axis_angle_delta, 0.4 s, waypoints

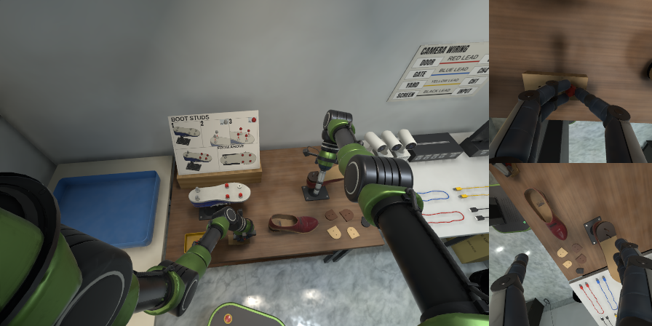R 672 -116 1089, 0 0 -100, 100 0 0, 126, tips 0 -75 146, 12 74 147, -12 74 147. L 454 127 793, 0 -2 -100, 36 -93 2, 6, tips 0 15 145, 12 -8 147, -12 -9 147. Base. Camera 107 21 1841, 58 17 -80, 28 -96 0

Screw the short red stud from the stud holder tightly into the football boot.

right position: 0.0 0.0 0.0
left position: 0.0 0.1 2.6; rotation: -0.96 -0.28 -0.03 0.1; gripper: 0.0; thumb: 0.0 -0.7 -0.3; index: 0.0 0.5 -0.2; middle: 0.0 0.5 -0.2
base: 0.0 0.0 0.0
